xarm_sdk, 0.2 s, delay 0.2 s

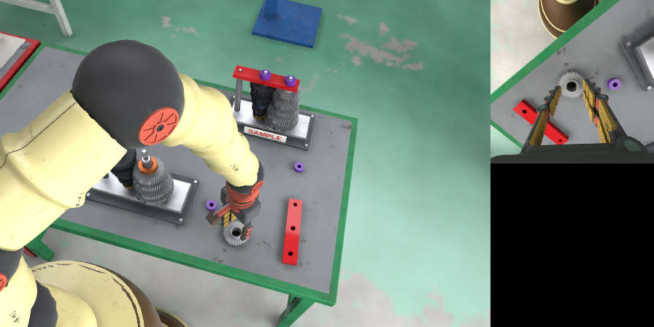R 419 -242 61, -1 0 -100, 52 85 0, 49. Base. Camera 31 -310 1007, 53 9 -85, 28 -96 7
arm.set_servo_cartesian([419.3, -242.2, 60.7, 180.0, -0.5, 148.7])
arm.set_gripper_position(316)
base.move(0.0, 0.0, 0.0)

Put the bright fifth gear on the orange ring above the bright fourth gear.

arm.set_servo_cartesian([420.6, -241.9, 36.0, 180.0, -0.3, 148.7])
